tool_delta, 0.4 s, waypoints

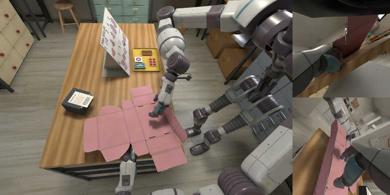R 87 660 392, -42 91 -1, -16 -9 -98, 82, tips 21 7 153, 30 109 155, 6 109 154. L -35 764 165, -3 67 74, 3 74 -67, 0, tips 44 -96 117, 40 -136 150, 8 -50 80. Base. Camera 1574, 5 83 56, 100 -6 0

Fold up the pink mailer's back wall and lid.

R526542508491491475501t500500500i500500500m500500500 L501501500500499499500t501500500i500500500m500500500 B500500500
